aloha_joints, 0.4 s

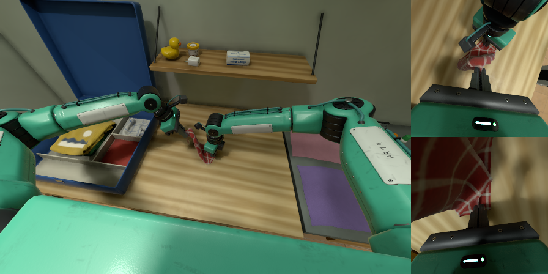R joints 82 11 -110 91 81 -68 13, 525 35 13, 0 0 -100, 94 -33 0, 2. L joints 69 55 -78 116 87 -64 -23, 524 161 146, 8 -47 -88, -98 -18 0, 3. Torso joints 642. Base. Head 9 52. Camera 130 13 647, 61 9 -79, 15 -99 0
[1.196, 0.960, -1.363, 2.025, 1.518, -1.113, -0.394, 0.02, 1.432, 0.188, -1.923, 1.590, 1.411, -1.194, 0.221, 0.02, 0.642, 0.000, 0.000, 0.000, 0.152, 0.899]

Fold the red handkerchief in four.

[1.230, 0.932, -1.383, 2.034, 1.460, -1.177, -0.368, 0.00, 1.466, 0.219, -1.905, 1.637, 1.418, -1.217, 0.224, 0.00, 0.642, 0.000, 0.000, 0.000, 0.149, 0.899]
